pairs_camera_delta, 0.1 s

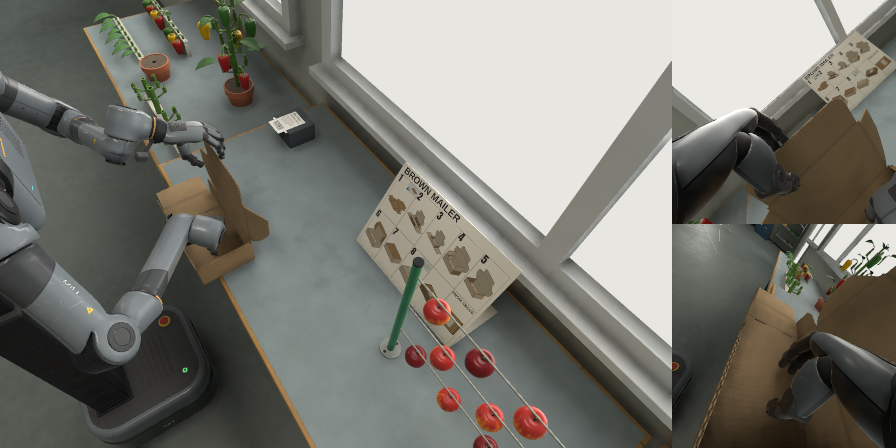R -361 56 1250, -2 59 81, -25 -78 57, 49, tips 17 14 124, 27 80 125, 6 80 124, -16 80 121. L -334 -175 1115, 27 49 83, -89 46 2, 43, tips 17 -17 123, 26 -76 125, 6 -76 125, -15 -77 121. Base. Camera 1895, 2 -60 -80

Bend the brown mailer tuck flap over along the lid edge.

R: position x=+0 y=+19 z=+23 rotation rx=+0.2 ry=+0.1 rz=-0.2 grip=-1 thumb thumb_x=+0 thumb_y=+0 thumb_z=+0 index index_x=+0 index_y=+0 index_z=+0 middle middle_x=+0 middle_y=+1 middle_z=+0 ring ring_x=+0 ring_y=+0 ring_z=+0 | L: position x=+0 y=+0 z=+0 thumb thumb_x=+0 thumb_y=+0 thumb_z=+0 index index_x=+0 index_y=+0 index_z=+0 middle middle_x=+0 middle_y=+0 middle_z=+0 ring ring_x=+0 ring_y=+0 ring_z=+0 | base forward=+0 left=+0 turn_left=+0.0
